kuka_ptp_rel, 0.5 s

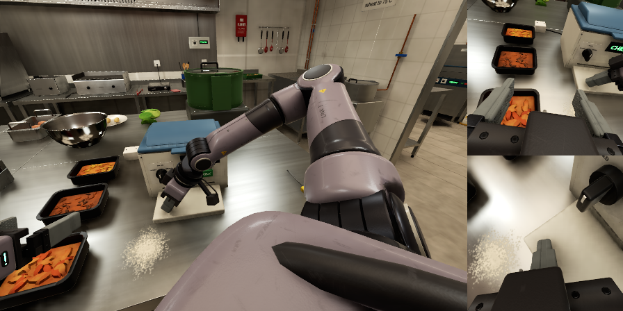R joints -33 113 13 120 -101 31 -143, 449 -345 38, 50 18 -84, 25 -97 -6, 0. L joints 84 15 -85 98 45 -39 45, 503 -126 159, 51 -75 -43, -83 -56 0, 94. Torso joints 379. Camera 98 -77 429, 41 -77 -49, -88 -47 0

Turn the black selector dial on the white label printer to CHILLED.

R: PTP_REL {A1 7.52, A2 -7.80, A3 -5.55, A4 -7.71, A5 8.95, A6 3.64, A7 -15.81}
